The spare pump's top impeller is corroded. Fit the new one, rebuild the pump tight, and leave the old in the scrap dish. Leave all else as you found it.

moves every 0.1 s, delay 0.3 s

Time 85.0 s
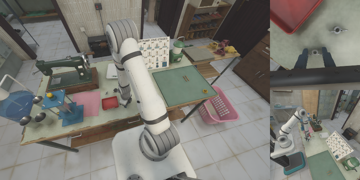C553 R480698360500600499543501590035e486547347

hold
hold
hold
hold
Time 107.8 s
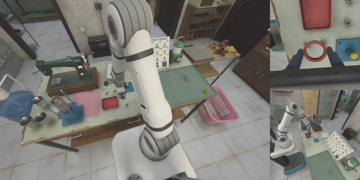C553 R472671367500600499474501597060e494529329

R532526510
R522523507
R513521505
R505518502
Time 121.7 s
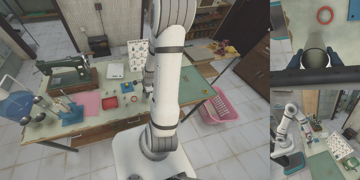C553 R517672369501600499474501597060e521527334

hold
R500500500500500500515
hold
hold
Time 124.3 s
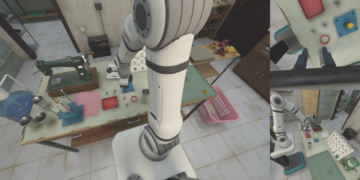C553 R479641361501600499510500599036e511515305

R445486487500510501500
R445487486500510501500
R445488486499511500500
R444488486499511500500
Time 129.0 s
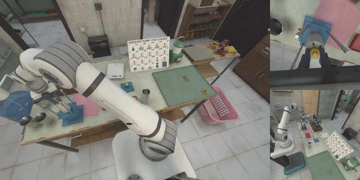C553 R376643337500600499573501568022e454544306

R500499500500447500500
R500499500500447500500
R501499500500447500500
R500499500500447500500
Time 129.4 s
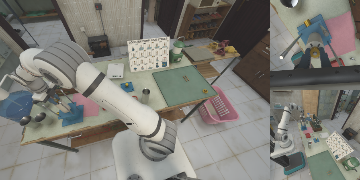C553 R375643337501600499505501600022e454544306

R500499501500447500500
R500499500500446500500
R500499500500446500500
R500499500500447500500
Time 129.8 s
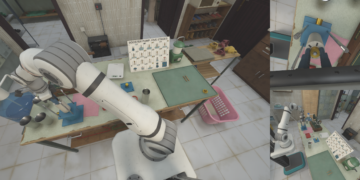C553 R375643335501600500434501575022e455543306

R500499500500447500500
R500499500500447500500
R500499500500447500500
R500499500500447500500
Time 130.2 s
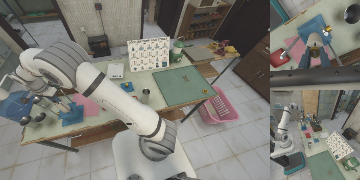C553 R375643334501600501400501497022e455543306

R500499500500450500500
R500499500500468500500
R500499500500488500514
hold
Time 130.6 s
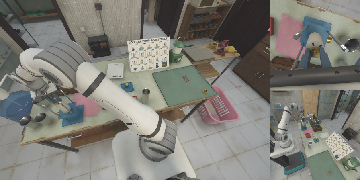C553 R377643334500600501424501435022e455543306

hold
hold
hold
hold
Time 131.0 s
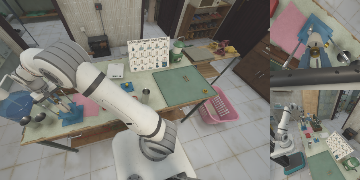C553 R377643334500600501446501416028e455543306

R500500500500502500500
R500500500500508500500
R500500500500517500500
R500500500500533500500
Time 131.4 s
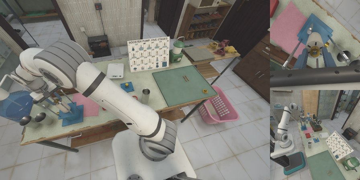C553 R377643334500600501445501416036e455543306

R500500500500547500500
R500500500500554500500
R500500500500556500500
R500500500500556500500
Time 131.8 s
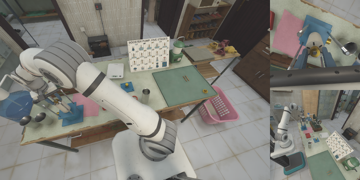C553 R376643334500600501414501449036e455543306

R500500499500556500500
R500499499500556500500
R500499500500556500500
R500499500500556500500
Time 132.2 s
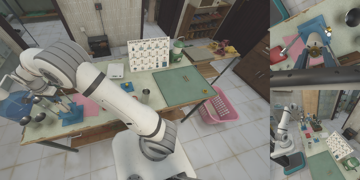C553 R375643334501600501402501517036e455543306

R501500500499556500500
R501500500499556500500
R500500500500556500500
R500499500500556500500
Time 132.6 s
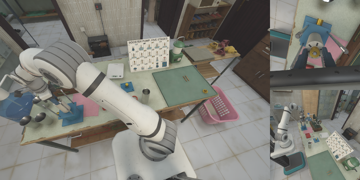C553 R375643336501600500445501584036e455543306

R500499499500556500500
R501500500500556500500
R500500500500556500500
R500500500500556500500
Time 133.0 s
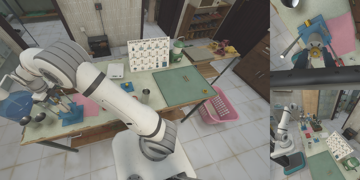C553 R375642337500600499524501597036e455543306

R500499500500555500500
R500500500500555500500
R500500500500556500500
R500500500500556500500
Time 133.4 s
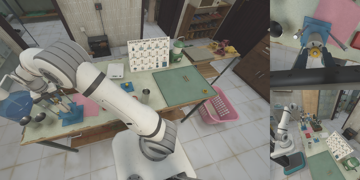C553 R377643337499600499587501549036e455543306

R500499500500556500500
R500500500500556500500
R500500500500556501500
R500500500500556501500
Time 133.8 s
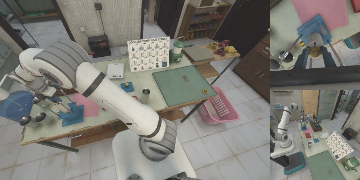C553 R378642336499600500595501470036e455543306

R500499499500556500500
R500500499500556500500
R500500500500552500500
R500500500500533500500
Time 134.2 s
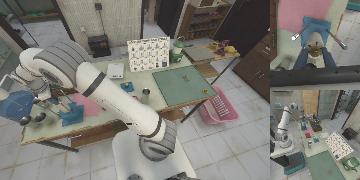C553 R378642335499600501543501410036e455543306

R500499500500513500500
hold
hold
R500500500500499500464
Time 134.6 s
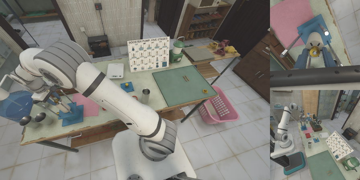C553 R377643334500600501485501401036e455543306

hold
hold
hold
hold
hold
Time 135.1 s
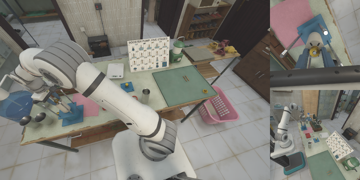C553 R377642334500600501485501401028e455543306

R500500499500497500500
R500500500500478500500
R500500500500459500500
R500500500500449500500
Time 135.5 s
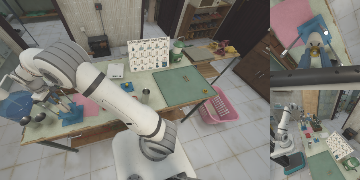C553 R377642334500600501485501401024e455543306

R500500500500447500500
R500500500500446500500
R500500500500446500500
R500500500500447500500
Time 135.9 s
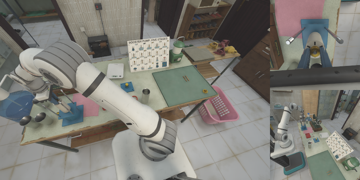C553 R378642335499600501551501414024e454543306

R500500501500447500500
R500500501500446500500
R500500500500446500500
R500500500500447500500
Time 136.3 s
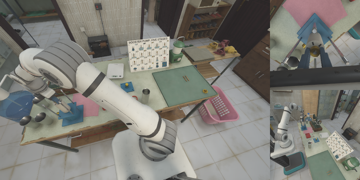C553 R378642336499600500594501466024e454543306

R500501500500447500500
R500501500500446500500
R500501501500446500500
R499501501500447500500
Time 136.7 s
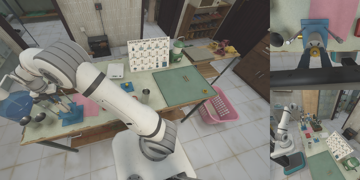C553 R377642337500600499591501542024e455543306

R499501500500447500500
R500501500500447500500
R500501500500446500500
R499501500500446500500
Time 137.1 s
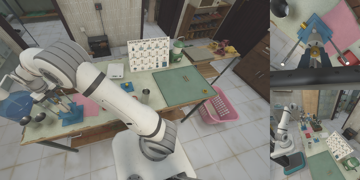C553 R376642337500600499535501594024e455543306

R499501500500447500500
R499501500500447500500
R499501500500446500500
R499501500500446500500
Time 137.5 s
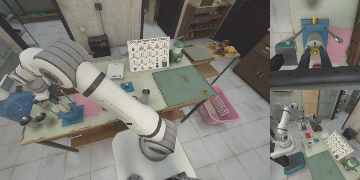C553 R375642336501600500459501591024e455543306

R500501499500447500500
R500501499500447500500
R500501499500446500500
R500501499500446500500
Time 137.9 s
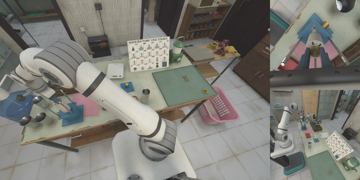C553 R375642335501600500407501536024e455543306

R500501500500447500500
R500501499500447500500
R500501499500450500500
R500501499500468500500
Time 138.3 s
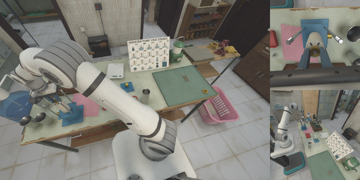C553 R376642334500600501409501459024e455543306

R500502500500488500514
R500502500500498500512
hold
hold
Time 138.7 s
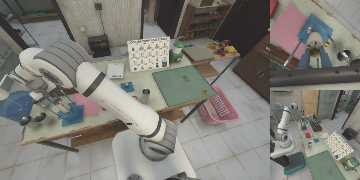C553 R377642334500600501445501416024e455543306

R501499500500502500500
R501499500500508500500
R500499500500517500500
R500499500500533500500
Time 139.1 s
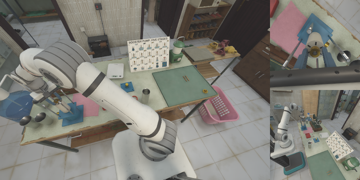C553 R377643334500600501445501416036e454544306

R500499500500548500500
R500499500500555500500
R500500500500556500500
R500500500500556500500
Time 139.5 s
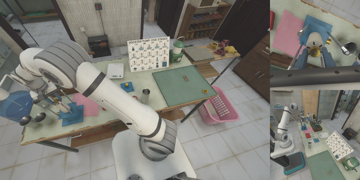C553 R376642334500600501420501440036e455543306

R500500500500556500500
R500499500500556500500
R500499499500555500500
R500500499500555500500
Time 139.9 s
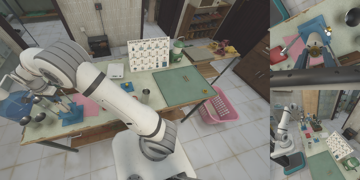C553 R375642335501600500402501518036e455543306

R500500500500556500500
R501500500500556500500
R501499500500556500500
R500499499500556500500
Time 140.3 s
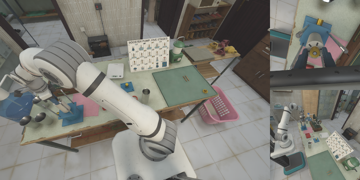C553 R375642336501600500445501584036e455543306

R500499500500556500500
R500500500499556500500
R501500500499556500500
R500500500500556500500
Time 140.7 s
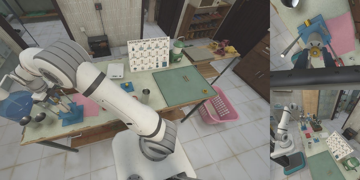C553 R375642337500600499524501597036e455543306

R500500500500556500500
R500500500500556500500
R500500500500556500500
R500500500500555500500
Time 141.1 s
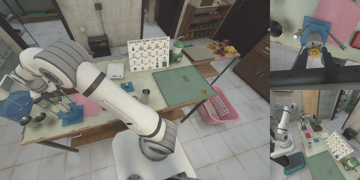C553 R377642337499600499587501549036e455543306

R500500499500555500500
R500500500500556500500
R500500500500556500500
R500500500500556500500
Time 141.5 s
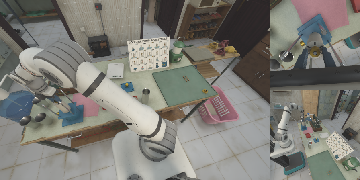C553 R378642337499600500596501470036e455543306

R500500499500556500500
R500500499500556500500
R500500500500552500500
R500500500500533500500
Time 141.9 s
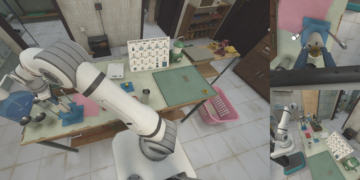C553 R378642335499600500544501410036e455543306

R500499500500513500500
hold
hold
R501500500500499500464
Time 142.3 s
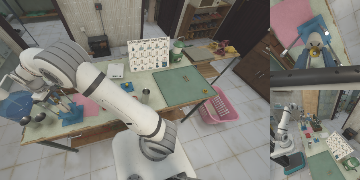C553 R378642334500600501485501401036e455543306

hold
R500500500
hold
hold
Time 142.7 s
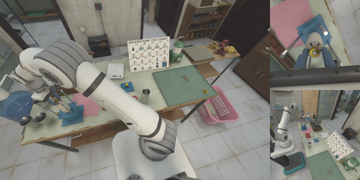C553 R378642334500600501485501401036e455543306

hold
R500500499500497500500
R500500499500479500500
R500500499500459500500
